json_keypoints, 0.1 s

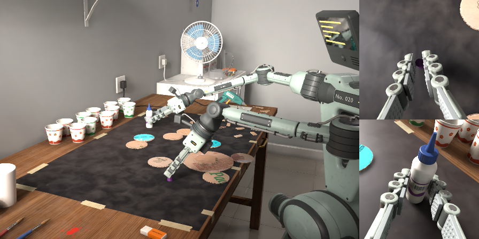R 603 -637 40, 90 -6 -42, -7 -100 -1, 28. L 712 -103 37, 44 -34 -83, -62 -79 0, 13. Camera 1095 850 508, -38 -88 -29, -92 39 2
{"right": {"points": [494.2, -630.5, 90.8, 604.3, -613.5, 40.0, 601.1, -661.4, 39.6]}, "left": {"points": [658.7, -61.7, 136.3, 701.9, -115.8, 36.9, 722.0, -90.1, 37.0]}}

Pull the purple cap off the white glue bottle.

{"right": {"points": [493.3, -630.7, 89.2, 602.8, -618.9, 38.0, 600.3, -656.5, 37.7]}, "left": {"points": [658.8, -61.7, 136.3, 703.0, -114.4, 37.0, 721.0, -91.5, 37.1]}}
